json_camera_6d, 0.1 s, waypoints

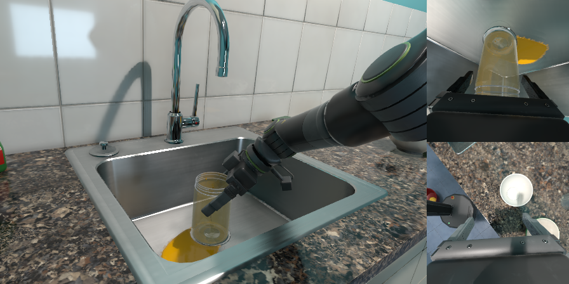R 737 -153 739, -48 82 32, -3 -38 93, 110. L 0 125 679, -69 64 35, -17 32 -93, 110. Camera 1190, 8 -94 -34
{"right": {"position": [0.737, -0.153, 0.739], "rotation": [-0.875, -0.437, -0.210, -0.033, -0.378, 0.925], "gripper": 0.110}, "left": {"position": [0.000, 0.125, 0.679], "rotation": [0.704, 0.701, 0.112, -0.171, 0.321, -0.931], "gripper": 0.110}}

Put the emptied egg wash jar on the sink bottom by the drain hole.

{"right": {"position": [0.736, -0.153, 0.739], "rotation": [-0.874, -0.437, -0.211, -0.033, -0.380, 0.925], "gripper": 0.110}, "left": {"position": [-0.001, 0.124, 0.679], "rotation": [0.702, 0.704, 0.109, -0.170, 0.315, -0.934], "gripper": 0.110}}
